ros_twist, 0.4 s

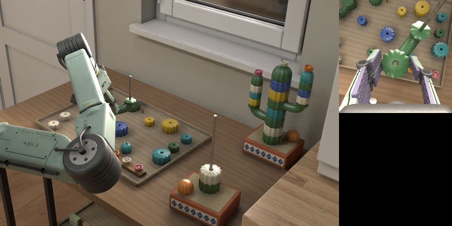R 615 -46 172, 47 10 -88, 17 -99 -2, 54. Base. Camera -208 -955 860, 67 54 -50, 64 -77 3

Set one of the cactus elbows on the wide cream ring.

twist: {linear: {x: 0.012, y: -0.214, z: 0.113}, angular: {x: -0.02, y: -0.02, z: -0.58}}
gripper: {position: 0.043}
cmd_vel: {linear: {x: 0.000, y: 0.000}, angular: {z: 0.000}}
